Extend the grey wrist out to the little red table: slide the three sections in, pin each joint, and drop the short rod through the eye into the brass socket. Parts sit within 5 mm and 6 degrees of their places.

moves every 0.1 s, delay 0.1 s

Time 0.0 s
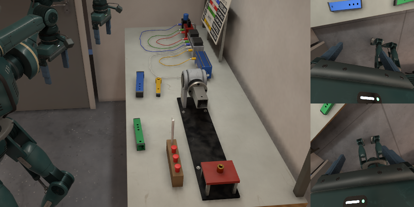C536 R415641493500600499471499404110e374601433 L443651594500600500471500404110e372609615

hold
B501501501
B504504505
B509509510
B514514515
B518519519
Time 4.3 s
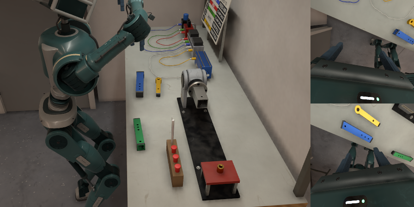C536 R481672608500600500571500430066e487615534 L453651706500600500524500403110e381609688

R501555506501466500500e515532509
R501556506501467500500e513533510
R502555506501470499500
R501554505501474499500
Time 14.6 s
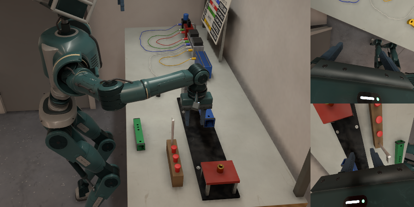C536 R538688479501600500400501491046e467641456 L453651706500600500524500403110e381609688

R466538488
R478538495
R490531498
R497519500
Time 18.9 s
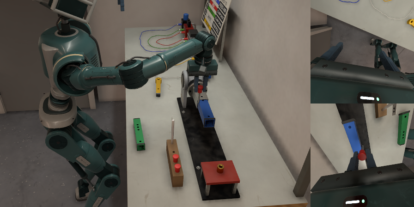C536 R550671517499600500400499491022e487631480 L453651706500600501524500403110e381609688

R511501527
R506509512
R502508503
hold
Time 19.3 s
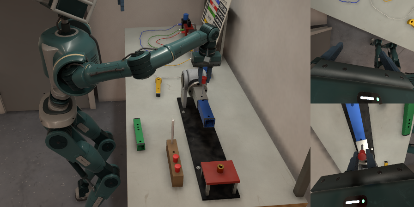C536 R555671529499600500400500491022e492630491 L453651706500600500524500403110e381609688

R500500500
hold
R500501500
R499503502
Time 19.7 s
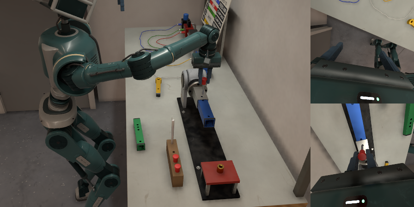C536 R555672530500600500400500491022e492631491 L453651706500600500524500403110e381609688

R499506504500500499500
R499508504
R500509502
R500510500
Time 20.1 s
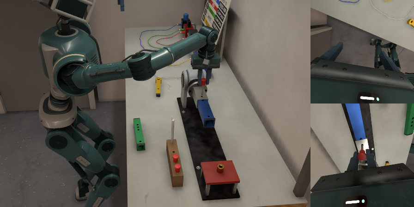C536 R554674531501600500400501491022e492631491 L453651706500600500524500403110e381609688

R500511500
R500514500
R500518500e500503497
R500520500
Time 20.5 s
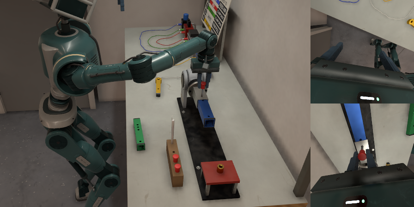C536 R554679531501600500400501491022e492634490 L453651706500600500524500403110e381609688

R500519500
R500517500
R500513500
R500508500
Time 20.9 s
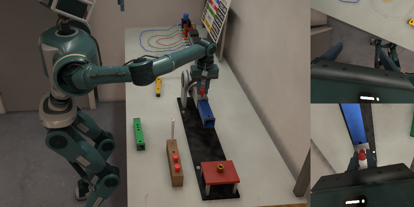C536 R555687531501600500400501491022e493636488 L453651706500600500524500403110e381609688

hold
hold
R499500500500500500516
hold
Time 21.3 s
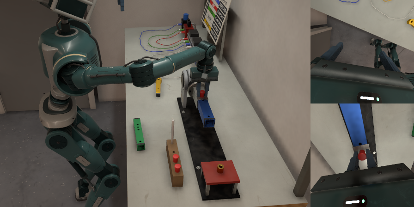C536 R555689531501600500400501491022e493637488 L453651706500600500524500403110e381609688

hold
hold
R501498500
R501492500
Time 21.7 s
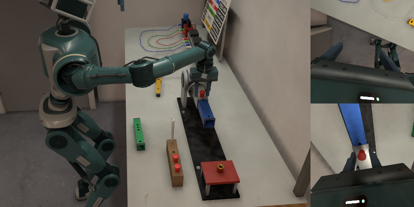C536 R554689531501600500400501491038e493637488 L453651706500600500524500403110e381609688

R500483500500500500520
R496475499
R489473498500499500500
R474484494
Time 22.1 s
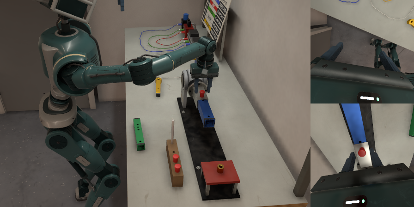C536 R554682531501600500400501491048e492634488 L453651706500600500524500403110e381609688

R460499491
R452512488500499501500
R450519488500498501500e476507463
R449523488
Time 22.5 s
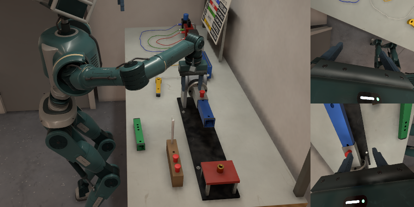C536 R539680527501600500401501490058e485634476 L453651706500600500524500403110e381609688

R449525489500499501500
R450526489500498501500
R451527489
R452528489500499501500
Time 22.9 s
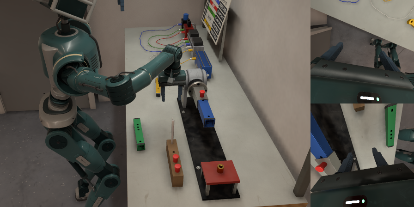C536 R518690522501600500401501487058e474639462 L453651706500600500524500403110e381609688

R452530489499499501500
R454531489499498501500
R456533489
R461537491500499501500
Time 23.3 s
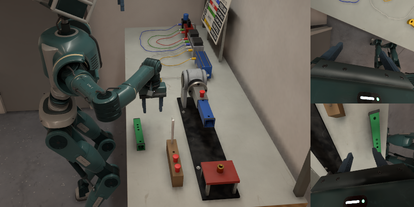C536 R498703518501600499401501485058e463648452 L453651706500600500524500403110e381609688

R469539494
R483532496
R494523498
R499512500
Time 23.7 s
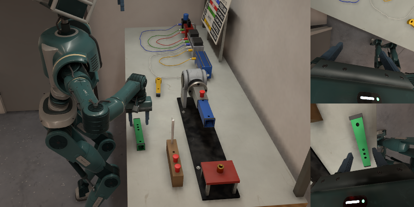C536 R486718515500600499401500484058e456655447 L453651706500600500524500403110e381609688

R500504500
R500500500
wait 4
R501500501
hold
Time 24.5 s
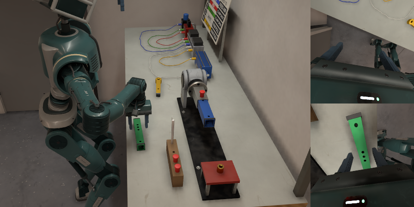C536 R485721515500600499401500484058e456656447 L453651706500600500524500403110e381609688

hold
hold
R499506501
R498513502
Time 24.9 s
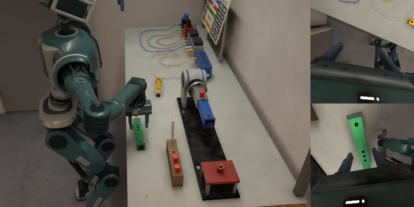C536 R486721515500600499401500484058e456656448 L453651706500600500524500403110e381609688

R498519502
R498522501
R499521501
R500516500
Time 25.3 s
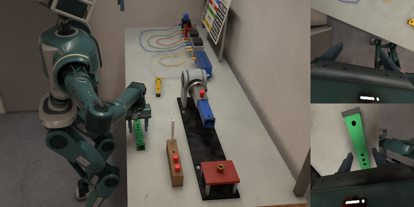C536 R485728516500600499401500484058e458657448 L453651706500600500524500403110e381609688

R500509500
hold
hold
R500499500501500500463
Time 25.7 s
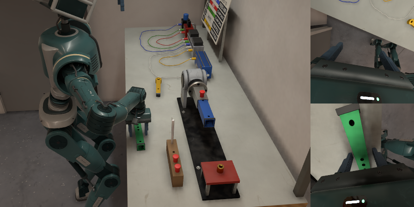C536 R485733516500600499401500484058e460657449 L453651706500600500524500403110e381609688

hold
R500500500
hold
hold
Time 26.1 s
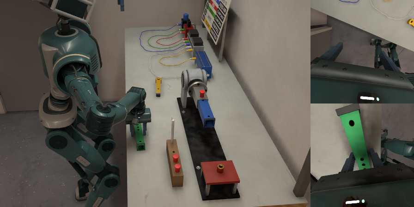C536 R485733516500600500401500484040e459657449 L453651706500600500524500403110e381609688

hold
hold
hold
R500492500
R500481500
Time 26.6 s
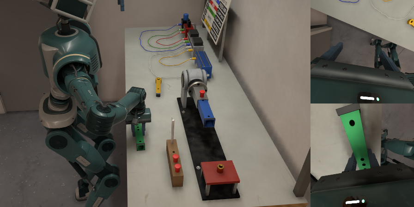C536 R485733516500600500401500484032e459657449 L453651706500600500524500403110e381609688

R501465498
R502453495
R506448489499501500500
R510448483
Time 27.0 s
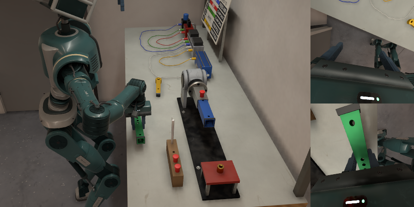C536 R485720515500600500401500484032e455656447 L453651706500600500524500403110e381609688

R517452477500501500500
R523456473500501500500
R529461471
R534464470499501500500
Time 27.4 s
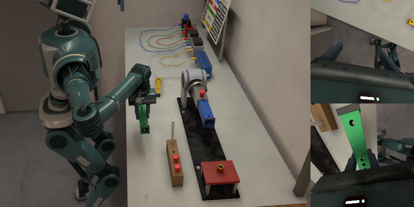C536 R492699506500600500401500486032e450656445 L453651706500600500524500403110e381609688

R538468471499502500500
R540471472
R544475473499501499500e516485508
R547478474499501499500e519482510
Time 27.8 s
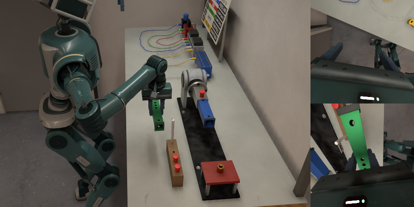C536 R506686494499600500401499487032e453653447 L453651706500600500524500403110e381609688

R549482475499502499500e522482513
R550489476e525483516
R551500477
R549513480499501499500
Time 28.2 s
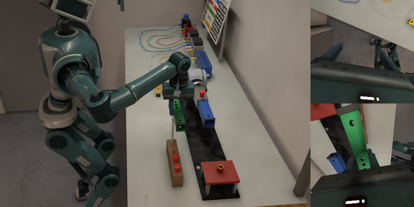C536 R526678483499600500401499489032e462646452 L453651706500600500524500403110e381609688

R539530485
R529540491
R519534496
R513523499
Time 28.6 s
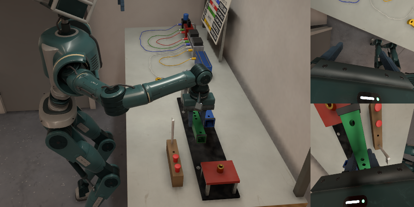C536 R543688477499600500401499490032e472645458 L454651706500600500524500403110e381609688

R507511501
hold
hold
hold
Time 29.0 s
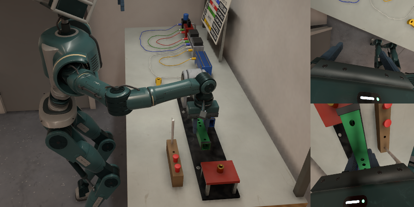C536 R546695477500600499400500490032e474646460 L453651706500600500524500403110e381609688

R501501492
R504504484501501500500
R510507476502501500500
R517509473502500499500
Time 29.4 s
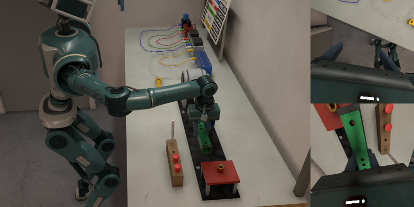C536 R547696473500600501400500491032e474647459 L453651706500600500524500403110e381609688

R525509481501500499500
R530507492
R524504504
R513502511
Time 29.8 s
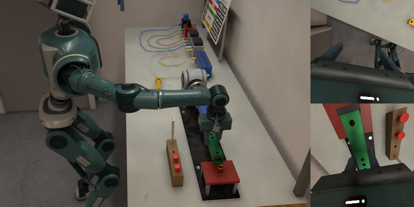C536 R558699466500600503400501491032e481648467 L453651706500600500524500403110e381609688

R504500513
R500499513
R499499515
R499499519e499496500
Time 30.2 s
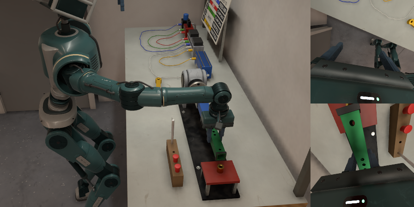C536 R560700471501600502400501491032e484648470 L453651706500600500524500403110e381609688

R498500522e500496500
R498500523500500500500e501496501
R498500523
R498500522
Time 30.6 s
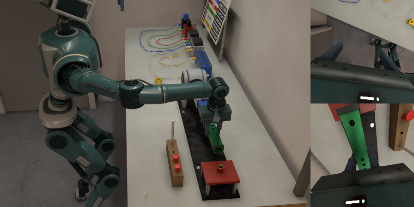C536 R559700480501600503400501491032e484647470 L453651706500600500524500403110e381609688

R498500519
R498501516
R499501509
hold
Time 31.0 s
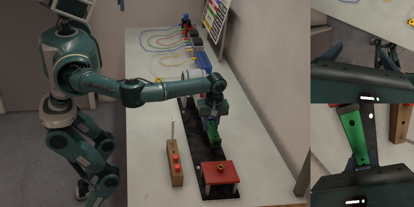C536 R558700488501600502400501491032e485646471 L453651706500600500524500403110e381609688

R500501501
hold
R500501500500500500514
R500501500
hold
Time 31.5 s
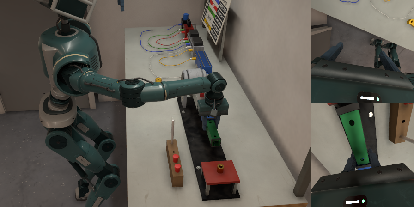C536 R558700488500600502400501491041e485646471 L453651706500600500524500403110e381609688

hold
R500498500
R500491500
R500482499
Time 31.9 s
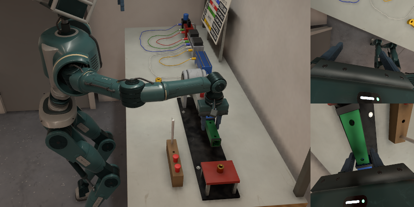C536 R558699488500600502400501491046e485646471 L453651706500600500524500403110e381609688

R498472498
R493467495
R480478485
R467494475499500500500
